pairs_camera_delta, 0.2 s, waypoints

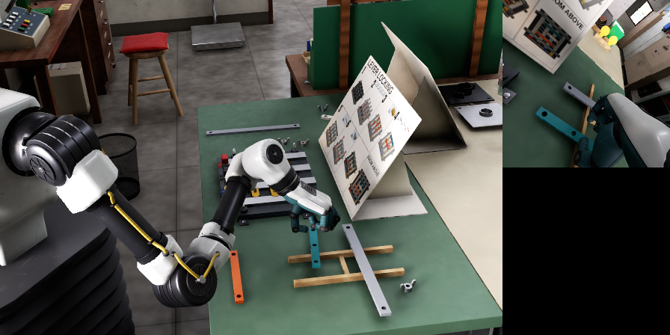R 144 150 1351, 5 92 39, 100 -3 -6, 16, tips 17 25 106, 17 68 108, 6 44 74, -10 40 66, -21 39 60. Base. Camera 877, -5 -86 -51

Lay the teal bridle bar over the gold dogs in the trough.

position x=+0 y=+9 z=+5 thumb thumb_x=+0 thumb_y=+0 thumb_z=+0 index index_x=+0 index_y=+0 index_z=+0 middle middle_x=+0 middle_y=+0 middle_z=+0 ring ring_x=-1 ring_y=+0 ring_z=+0 little little_x=+0 little_y=+0 little_z=+0 | base forward=+0 left=+0 turn_left=+0.0
